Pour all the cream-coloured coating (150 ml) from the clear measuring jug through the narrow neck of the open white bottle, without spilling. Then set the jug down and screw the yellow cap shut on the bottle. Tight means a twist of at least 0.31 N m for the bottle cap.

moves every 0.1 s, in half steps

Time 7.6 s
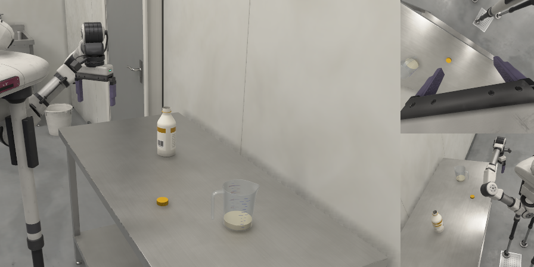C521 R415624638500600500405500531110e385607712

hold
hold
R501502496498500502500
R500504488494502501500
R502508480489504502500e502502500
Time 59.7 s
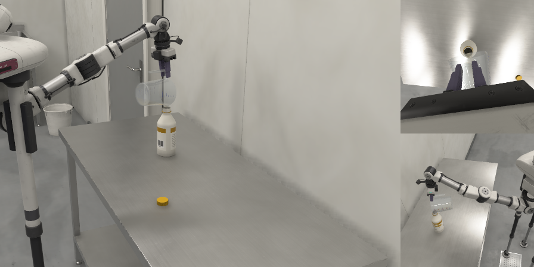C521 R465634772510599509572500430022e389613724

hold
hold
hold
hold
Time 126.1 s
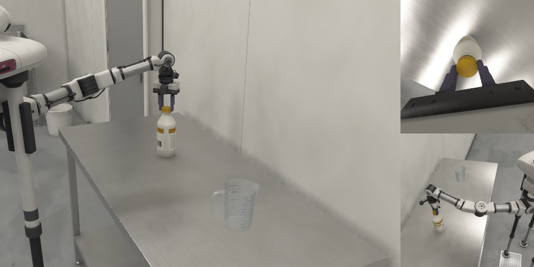C521 R466672770501600502597500477042e386637735

R505552503496506501500
hold
R504554503496506501500
R505508505500500500500
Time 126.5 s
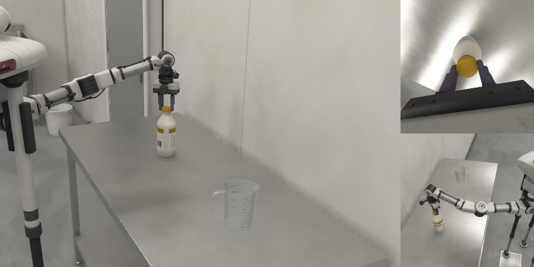C521 R466672770501600502597500475042e386637735

hold
hold
R498508500500500500500
hold
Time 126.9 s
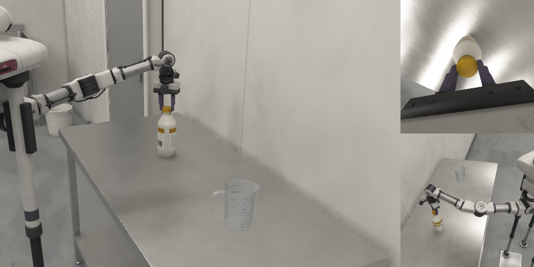C521 R467672771501600502597500476042e386637735

R500508502500500502533
R500508500
hold
hold
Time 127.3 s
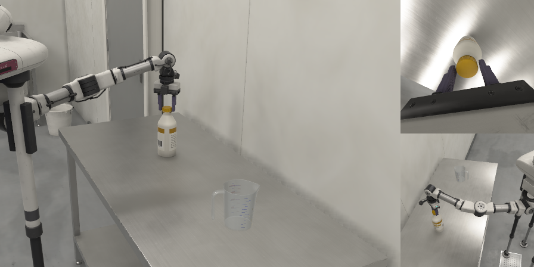C521 R467673771500600502597500476058e386637735

hold
hold
hold
hold
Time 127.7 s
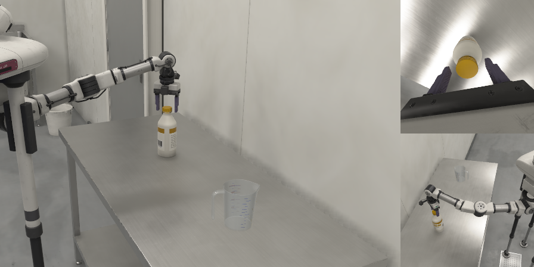C521 R467673771500600502597500476075e386637735

R500500500
R500498500
R500492500
R500488500
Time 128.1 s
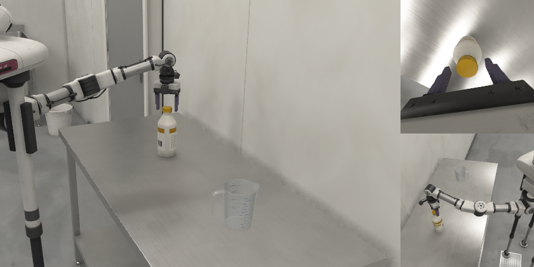C521 R467672771500600502597500476075e386636735

R498484500
R496480497
R493476495
R491474494
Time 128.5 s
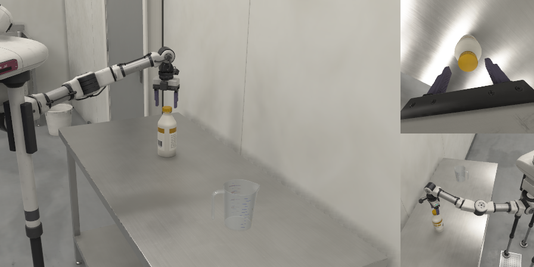C521 R466667770500600502597500476075e386634735

R487474491498500500535
R484474489
R480474486500500500500
R475476483e465492524
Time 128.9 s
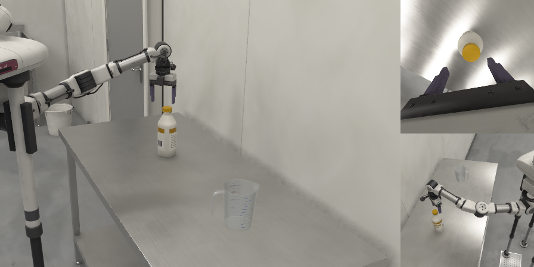C521 R462661767500600502597500476092e382633738

R470476476e456484528
R465476469e448474526
R460476466e442468525
R452476464e435462522
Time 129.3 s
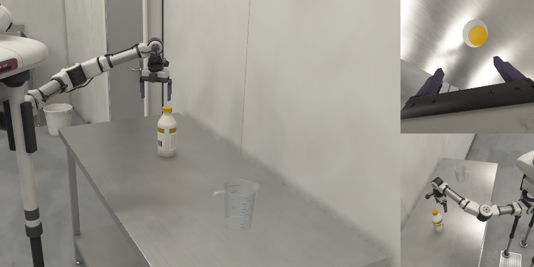C521 R454656761500600502597500476110e371628744

R447474461e431454519
R445476459
R445476461e442480515
R448482463
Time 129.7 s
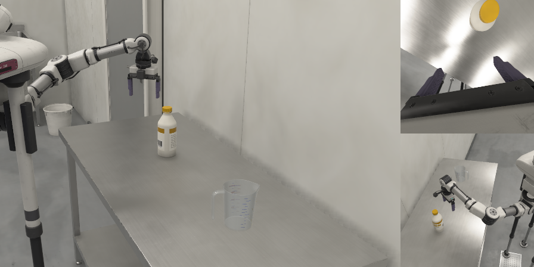C521 R442651752500600502597500476110e357621748

R453484468
R461486470
R468490475
R479492484e479492502
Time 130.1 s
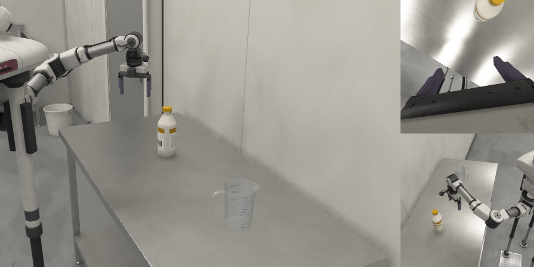C521 R434648747500600502597500476110e349620750

R487496491
hold
hold
hold
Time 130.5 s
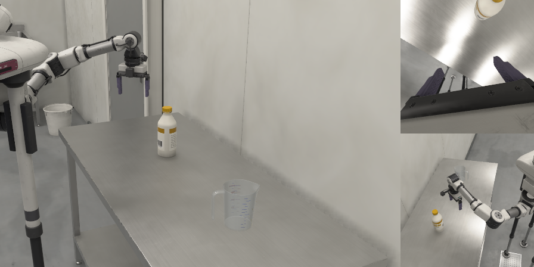C521 R432648746500600502597500476110e347619750

hold
hold
hold
hold
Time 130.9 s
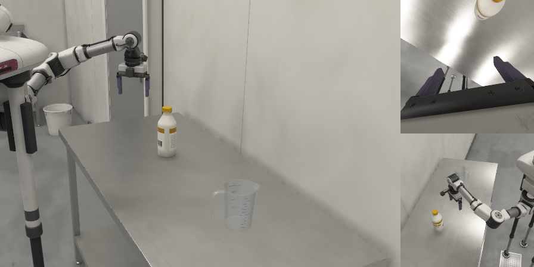C521 R433648746500600501597500476110e347619750

hold
hold
hold
hold
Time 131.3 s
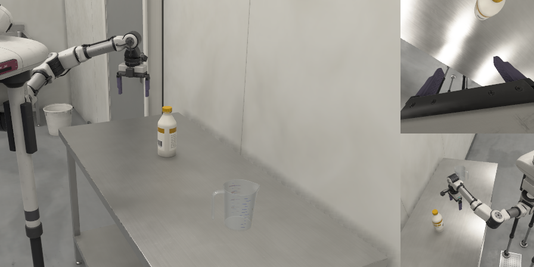C521 R433648746500600501597500476110e347619750

hold
hold
hold
hold
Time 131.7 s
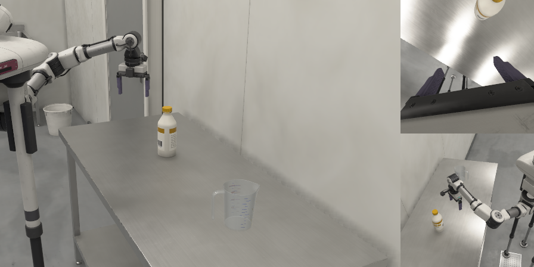C521 R433648746500600501597500476110e347619750

done
